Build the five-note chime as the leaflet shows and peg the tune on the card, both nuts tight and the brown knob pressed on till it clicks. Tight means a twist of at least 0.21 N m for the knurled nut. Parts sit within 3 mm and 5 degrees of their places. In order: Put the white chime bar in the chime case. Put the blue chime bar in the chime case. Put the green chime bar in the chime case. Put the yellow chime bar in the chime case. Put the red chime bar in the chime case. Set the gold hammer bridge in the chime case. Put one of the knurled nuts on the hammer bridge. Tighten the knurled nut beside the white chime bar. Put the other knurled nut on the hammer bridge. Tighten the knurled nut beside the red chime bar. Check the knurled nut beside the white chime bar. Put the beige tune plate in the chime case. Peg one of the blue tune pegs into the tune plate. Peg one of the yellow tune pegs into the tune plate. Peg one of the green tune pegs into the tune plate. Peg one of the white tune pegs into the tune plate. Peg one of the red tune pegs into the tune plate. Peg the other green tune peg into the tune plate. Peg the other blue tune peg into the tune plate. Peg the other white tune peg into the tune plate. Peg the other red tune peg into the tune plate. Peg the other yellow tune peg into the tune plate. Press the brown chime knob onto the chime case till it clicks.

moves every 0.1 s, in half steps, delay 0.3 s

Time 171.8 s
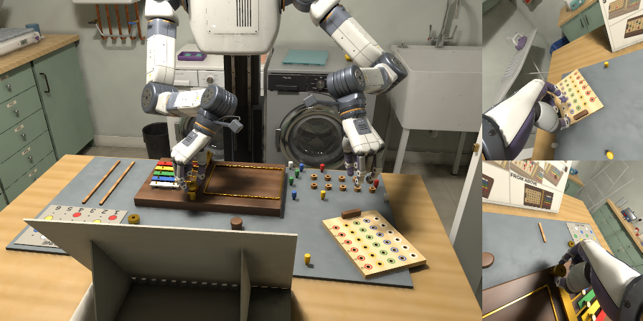C529 R466639474500600500419501442013t513527625i517566626m507544571r490541564l479541557e435610552 L565625459500600501470500595012t511474624i521428625m506466578r488433621l482467568e606591549

Rt496497500i505502500
Rt489501500i511499500
Rt484506500i515495500
Rt486508499i513493499
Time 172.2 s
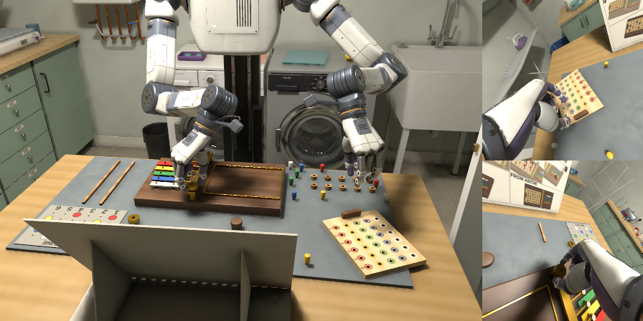C529 R466639474500600500419501442019t515523625i515570626m507544571r490541564l479541557e435610552 L565625459500600501470500595012t511474624i521428625m506466578r488433621l482467568e606591549

Rt494509499i506492499
Rt503510499i498491498
Rt508510500i494489498
Rt509506500i494492498
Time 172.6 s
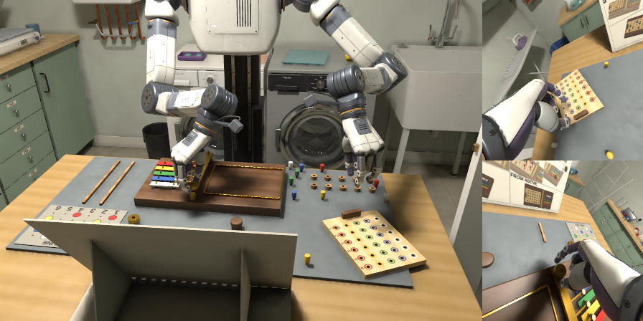C529 R466639474500600500419501442010t498529624i532564626m507544571r490541564l479541557e435610552 L565625459500600501470500595012t511474624i521428625m506466578r488433621l482467568e606591549

hold
Rt509505500i495494498
Rt510505499i494494497
Rt511505499i493494498
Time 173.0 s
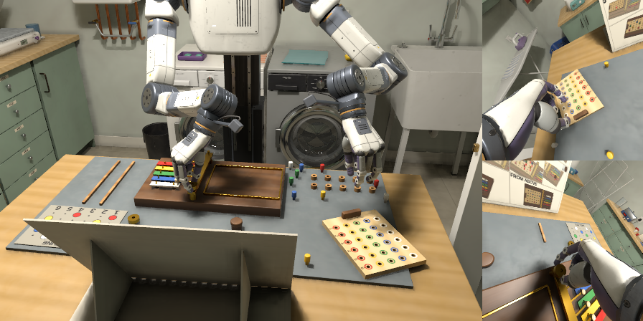C529 R466638474500600500419501442004t501533624i529560625m507544571r490541564l479541557e435610552 L565625459500600501470500595012t511474624i521428625m506466578r488433621l482467568e606591549

Rt512506498i493494497
Rt512507498i493493497
Rt512508497i494492497
Ri495491497
